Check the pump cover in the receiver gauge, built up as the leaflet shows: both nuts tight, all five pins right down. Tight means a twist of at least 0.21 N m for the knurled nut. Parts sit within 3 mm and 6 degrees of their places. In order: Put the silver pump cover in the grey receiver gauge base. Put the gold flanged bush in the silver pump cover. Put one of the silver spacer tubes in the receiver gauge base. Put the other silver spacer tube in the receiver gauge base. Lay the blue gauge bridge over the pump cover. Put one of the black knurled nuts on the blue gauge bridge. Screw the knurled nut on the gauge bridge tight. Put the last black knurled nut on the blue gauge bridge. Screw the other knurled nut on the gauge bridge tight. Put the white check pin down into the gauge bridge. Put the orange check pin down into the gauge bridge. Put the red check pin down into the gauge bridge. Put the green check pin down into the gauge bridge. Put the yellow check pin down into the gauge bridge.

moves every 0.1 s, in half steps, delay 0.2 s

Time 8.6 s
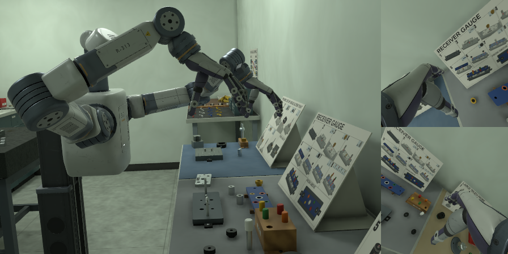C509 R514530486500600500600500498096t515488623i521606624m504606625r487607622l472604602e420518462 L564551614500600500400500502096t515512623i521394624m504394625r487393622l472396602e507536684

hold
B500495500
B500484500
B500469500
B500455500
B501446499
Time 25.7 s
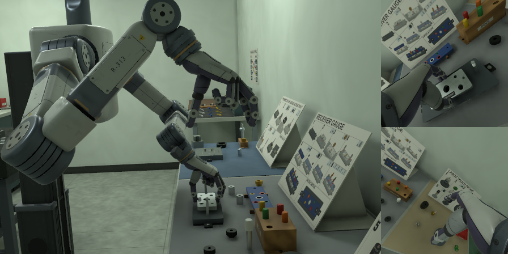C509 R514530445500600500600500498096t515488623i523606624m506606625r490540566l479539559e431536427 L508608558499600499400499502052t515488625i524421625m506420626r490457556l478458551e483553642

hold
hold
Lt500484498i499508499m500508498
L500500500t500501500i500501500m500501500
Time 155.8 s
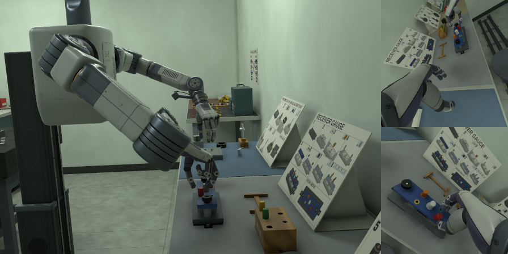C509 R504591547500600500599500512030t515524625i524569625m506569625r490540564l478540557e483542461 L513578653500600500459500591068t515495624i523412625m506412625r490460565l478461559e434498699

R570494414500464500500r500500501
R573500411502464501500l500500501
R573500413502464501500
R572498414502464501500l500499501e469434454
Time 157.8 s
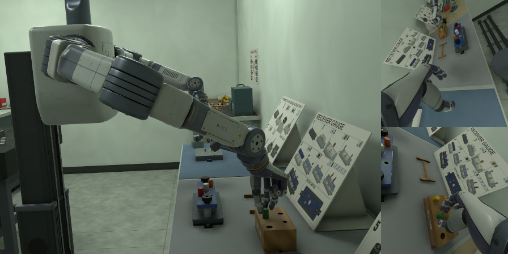C509 R544596501500600500566500575021t515529625i524565626m506566625r490540566l478539560e473511434 L513578653500600500459500591068t515495624i523412625m506412625r490460565l478461559e434498699

Rt500505500i500494500m500496501
Rt500505500i500494500m500495500
Rt500501500i500499500m500494500
Rt501505498i499497498m500497498
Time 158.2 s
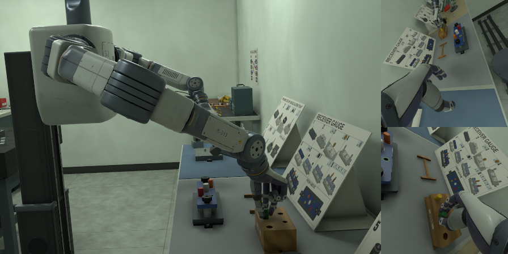C509 R544598501500600500566500575011t515534625i524558626m506562626r490540566l478539560e474513435 L513577653500600500459500591068t515495624i523412625m506412625r490460565l478461559e434498699

Rt502513496i499495498m500495497r500500498l501501498
Rt502515495i499494498r500500497
Rr500500497l501501497
Rt501513496i498494498m499493497r500500497
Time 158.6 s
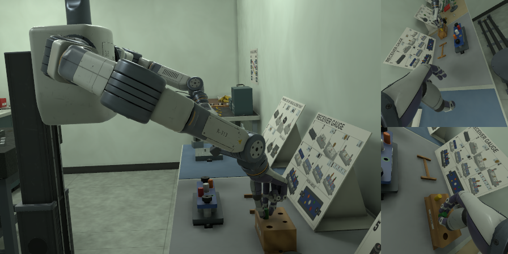C509 R544599501500600500566500575008t515535625i524557625m507560626r490540565l479539558e474513435 L513578653500600500459500591068t515495624i523412625m506412625r490460565l478461559e434498699

R500494500i498493498r500500497l500500498
R500486500r500500497l500500498e502488499
R502468501r500500497l500500498
R500450500t502514495r500501497l500501498
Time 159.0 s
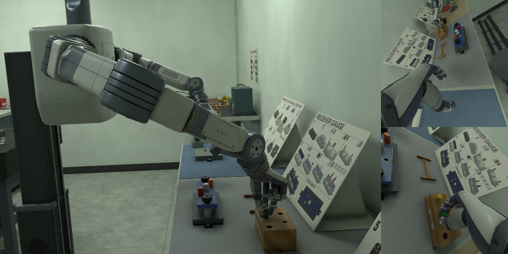C509 R544598501500600500566500575008t515536624i524556626m506560626r490540561l479540555e474513434 L513578653500600500459500591068t515495624i523412625m506412625r490460565l478461559e434498699

R500432500m500492497r500501497l500501498
R498422501l500501498
R489416516t502514495i498493497r500501498l500501498
R478424533m500492496e494468492
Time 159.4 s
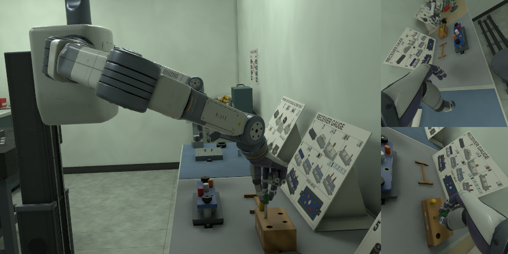C509 R544586501500600500566500575007t515536624i524556626m506560626r490541558l478541553e472508432 L513578653500600500459500591068t515495624i523412625m506412625r490460565l478461559e434498699

R463448558t502515495r500501499e506476502
R447478576t502516494i499492497m499491496r500502499e514488508
R440494587t502517494
R440500587
